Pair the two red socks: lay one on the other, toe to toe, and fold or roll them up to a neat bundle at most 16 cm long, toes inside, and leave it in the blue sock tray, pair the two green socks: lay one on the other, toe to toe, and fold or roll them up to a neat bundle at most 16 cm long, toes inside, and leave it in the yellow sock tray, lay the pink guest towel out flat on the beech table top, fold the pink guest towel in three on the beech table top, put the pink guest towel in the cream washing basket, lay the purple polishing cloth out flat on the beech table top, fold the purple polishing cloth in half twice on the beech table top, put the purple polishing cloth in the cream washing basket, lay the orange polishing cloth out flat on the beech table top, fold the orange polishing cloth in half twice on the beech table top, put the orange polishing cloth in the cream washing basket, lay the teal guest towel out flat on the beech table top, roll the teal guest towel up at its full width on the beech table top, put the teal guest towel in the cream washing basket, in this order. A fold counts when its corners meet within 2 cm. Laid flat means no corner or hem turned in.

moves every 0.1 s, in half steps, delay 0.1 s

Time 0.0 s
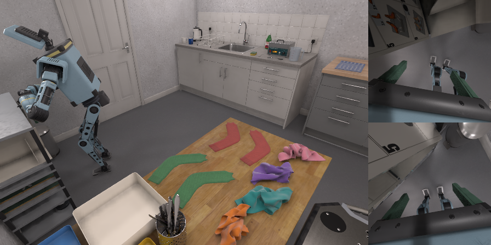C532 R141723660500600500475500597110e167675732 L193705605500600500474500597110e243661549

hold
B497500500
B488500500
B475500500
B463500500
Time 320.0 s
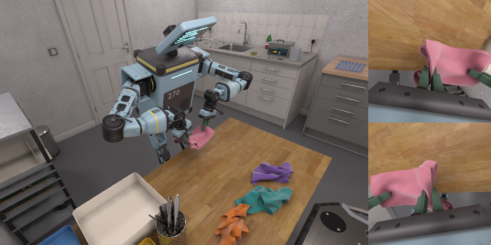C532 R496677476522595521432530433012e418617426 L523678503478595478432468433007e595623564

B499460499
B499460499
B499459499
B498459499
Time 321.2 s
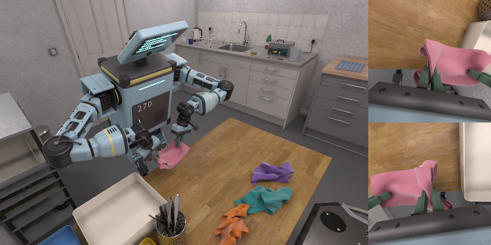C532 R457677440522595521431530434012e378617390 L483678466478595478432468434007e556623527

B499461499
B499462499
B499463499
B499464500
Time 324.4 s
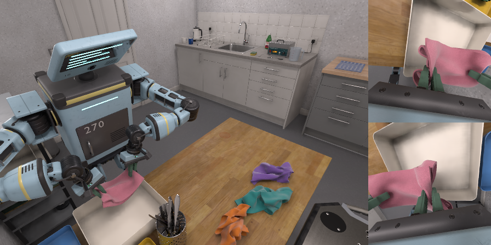C532 R403679390519596519431527433012e324617345 L429679416480596480432472432007e502624474

R485532478494500506500 L488534481506500494500
R489540480494500506500 L489540482505500496500
R489546482494500506500 L492546486505500496500
R492550486493500505500 L494550490506500494500
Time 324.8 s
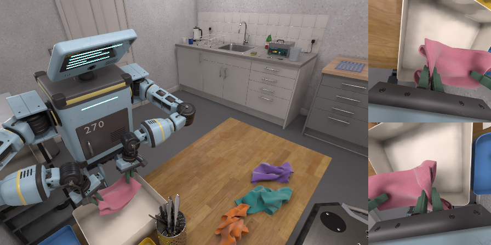C532 R400685385516597516431523432012e322618346 L426686412483597484431476431007e497627467

R493550489493500505500 L497550494504500493500e481516485
R494550494494500506500 L498552496503500495500
R498550496495500504500 L498550496505500496500
R499550497495500504500 L500550496506500494500
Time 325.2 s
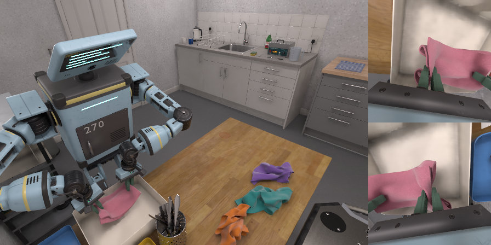C532 R399696383513598513430518431012e323622346 L425697410486598486431481431007e493632465

R499548497494500506500e521516500 L502548497506500494500
R500544496494500506500 L502548501506500494500
R501542498494500506500 L502544501
R500540500 L499540502502500497500
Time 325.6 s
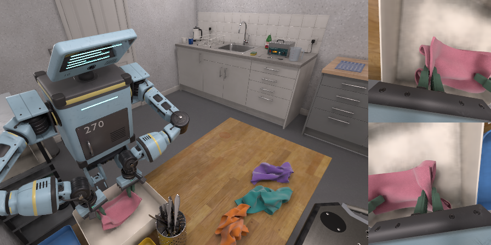C532 R399707382510599509430513430012e327627347 L425708409490599490430486430007e489636463

R500536500 L499536502
R498530499 L500530500e493508496
R498526499 L502526501
R498516499 L503514499
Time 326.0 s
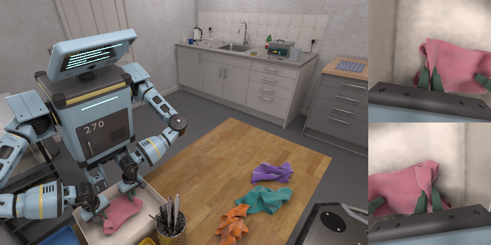C532 R399714382508599508429512430012e329631348 L425715410491599491430487430007e487640463

L500504500
hold
hold
R493504496499500502514 L504502505504500498515
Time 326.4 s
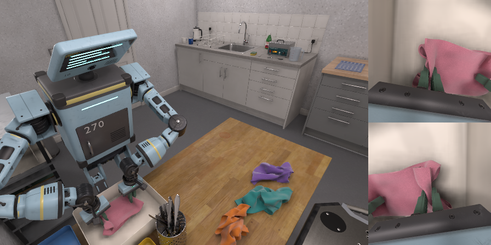C532 R399716382508599508430512430012e329632348 L425717410491599491430487430007e486641463

R489506491498500503526 L511502509505500496527
R489504491496500502500 L513500510
R490500490496500502513 L512500511502500497513
R490500490495500504500 L509500512504500498500
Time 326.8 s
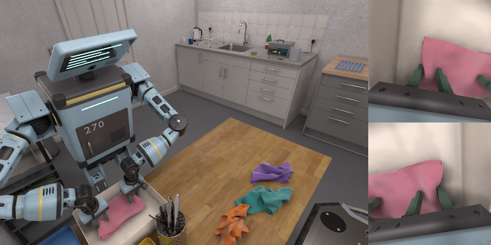C532 R397717381507600507429510430038e328631348 L427718411493599493430490430034e487640463

R490500490495500504510 L508500509505500496510
R492498491 L509498508
R492498491498500503490 L509498508504500498492
R490496490497500505500 L509496508505500496500
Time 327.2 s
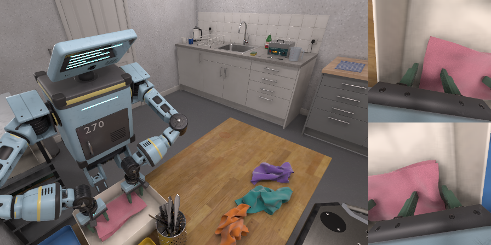C532 R395717378505600504429506430060e328631348 L429717413495600495430493429056e488640464

R488494489495500504481 L508494509503500495480
R486494485495500504500 L510494510505500496500
R487496486495500504500e500488496 L512494511506500494500
R492498491495500504500 L507496508
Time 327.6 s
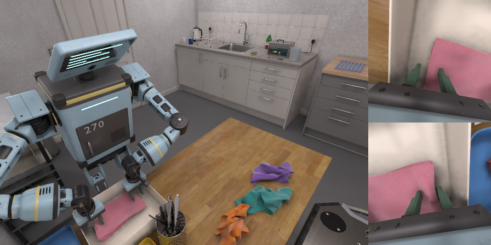C532 R392716376501600501429502430038e326630348 L431716415499600499429498429036e488639464

R498500496
hold
L500500500
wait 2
R503470502 L498472499
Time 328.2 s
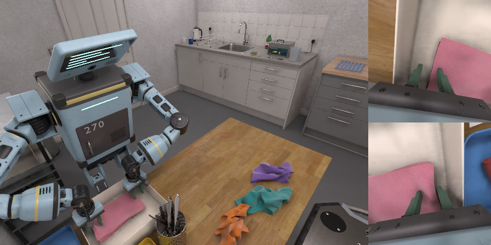C532 R392716375500600499429499430038e327628347 L432716416500600500429500429036e489638464

R504440505 L495442497e510468490
R507420504 L496420495
R509418505502496501500 L499418495500502500504
R510430503502484501500 L505428499502516501500
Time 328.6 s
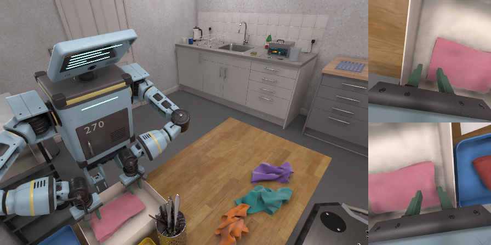C532 R392705375500600499429499430038e326624346 L431705416500600499429500429036e491633462

R508448502500470500505 L511440502502530501500
R511456502500462500500 L521448503500538500500
R513458501500460500500 L530452504500538500500e522454510
R518460501500462500500 L538458506500538500500
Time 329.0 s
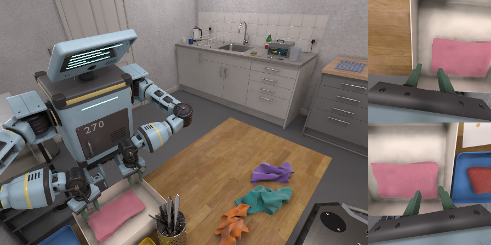C532 R395691376500600500447500415043e326619345 L435690416500600500415500447040e494624462

R523464500499462502500 L543462509500538500504
R530468501500462500500e535480492 L548470509501538498500
R536470502500462500500 L551474508501538498500
R538474501500462500500 L552478509500538500500
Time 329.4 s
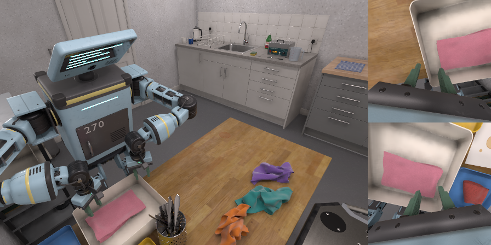C532 R399684376500600499469499405043e331615344 L443683418500600500405500469044e500616467

R539476500500462500500 L552478509500538500500
R542480499500462500500 L551482511500540500500
R544484500500462500505 L554486510500540500500
R544490500500462500500 L556490511500538500500e517478538
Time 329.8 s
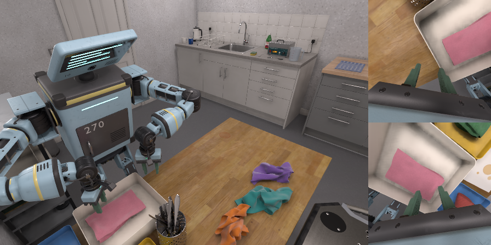C532 R409678376500600499501499400045e339612343 L456678420500600499400500502044e506611476

R544492500500462500500 L557492510501538498505
R546492501500462500500 L558494508501538498500
R541492501500464500500 L553498508502536501500
R525494501500478500500 L532498505500522500497
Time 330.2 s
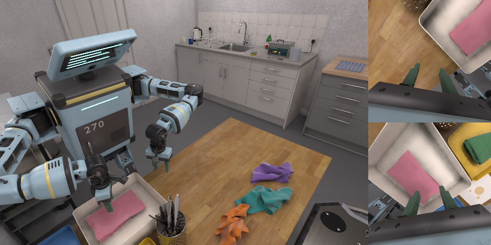C532 R418677377500600500529500404048e349611343 L468677422500600500404500529049e510608484

R509498501500492500503 L511498502
hold
hold
R500500500500500500495 L500500500500500500500
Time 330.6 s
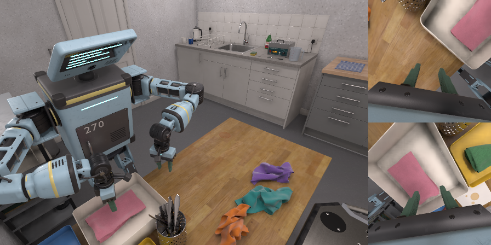C532 R420676376500600500536500407051e352611343 L471677422500600500406500535046e511607486

hold
hold
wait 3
B500501500
B500503500
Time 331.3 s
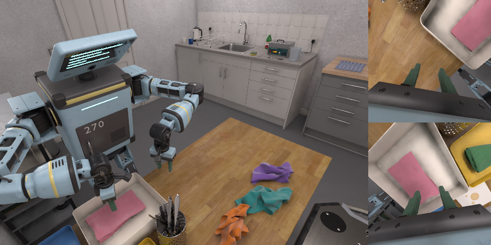C532 R420676377500600500536500407046e352611343 L471677422500600500407500535046e510607486

B501506500
B501508500
B501511500
B501513500
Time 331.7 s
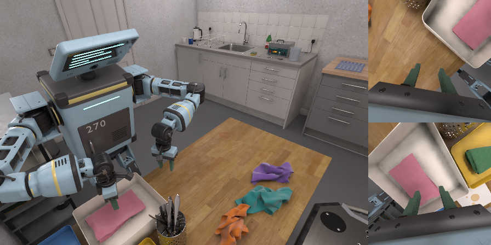C532 R423676378500600500536500407046e353611345 L473677424500600500407500535046e512607488

B501516501
B501518501
B501520500
B502522500
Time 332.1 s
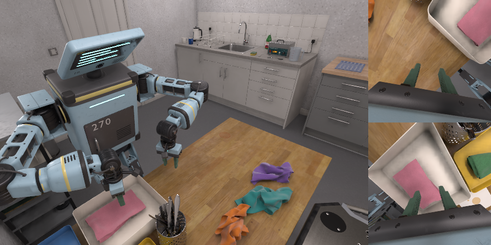C532 R428676383500600500536500407046e359611349 L478677429500600500406500535046e517607492

B502524500
B502526501
B502528501
B502529501
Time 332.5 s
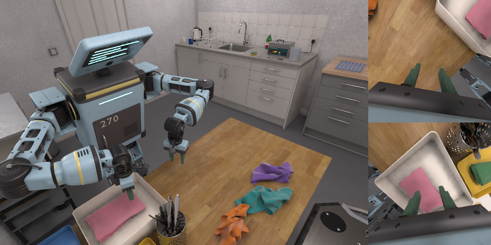C532 R435676388500600500536500407046e367611355 L485677434500600500406500535046e525607499

B502531500
B502533500
B503534501
B503536501
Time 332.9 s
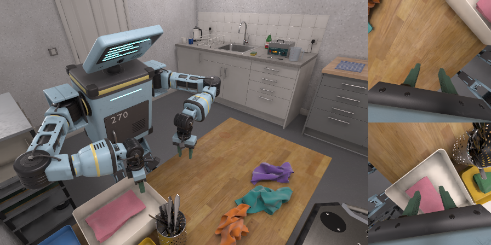C532 R447676398500600500536500407046e377611364 L497677444500600500406500535046e535607507

B503536501
B503537500
B503538501
B503540501
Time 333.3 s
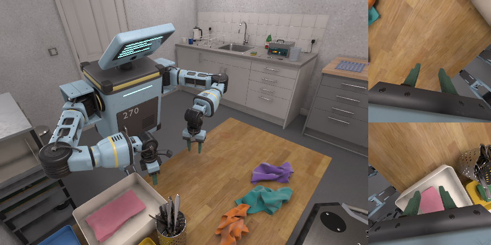C532 R460676408500600500537500407046e390611374 L510677454500600500406500535046e548607518

B503540501
B503541500
B503541500
B503541501
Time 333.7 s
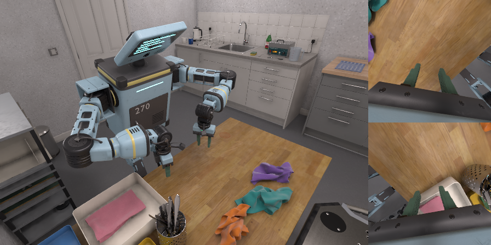C532 R473676420500600500537500407046e403611385 L523677466500600500406500535046e561607529

B503540501
B503540501
B503540501
B503540501
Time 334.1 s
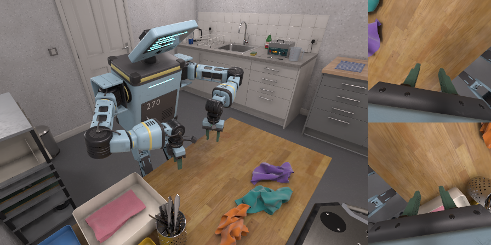C532 R487676431500600500537500407046e417611396 L537677477500600500406500534046e574607540

B502539501
B502539500
B503538500
B503537501
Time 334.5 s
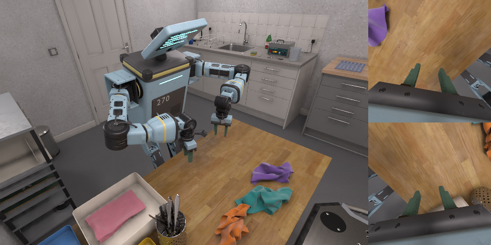C532 R500676442500600500537500407046e430611407 L550677489500600500406500534046e587607552

B503536501
B503534501
B502532501
B502531501
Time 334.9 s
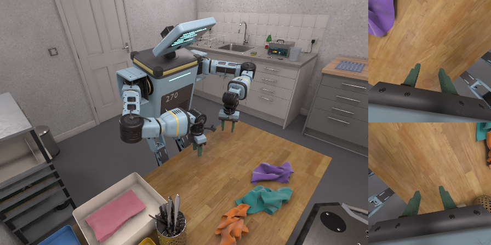C532 R511676451500600500537500407046e443611417 L560677497500600500406500534046e599607562

B502530500
B502528500
B502526500
B502524501
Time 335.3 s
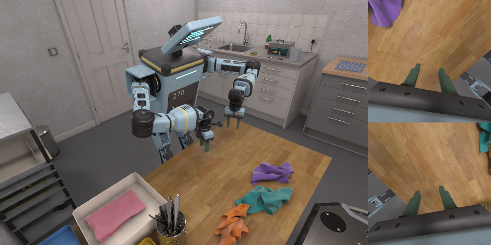C532 R522676460500600500538500407046e453611425 L571677507500600500406500534046e609607570

B502522501
B502520500
B501518500
B501516500
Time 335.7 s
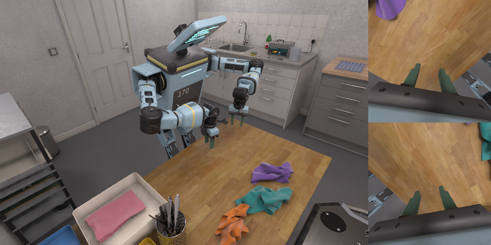C532 R529676466500600500538500407046e460611431 L579677513500600500406500534046e616607577

B501514500
B501511500
B501508500
B500506500
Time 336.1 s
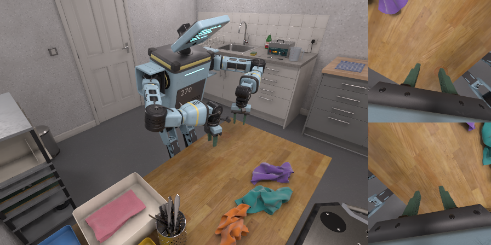C532 R534676470500600500538500407046e465611435 L583677516500600500406500534046e621607581

hold
hold
hold
hold
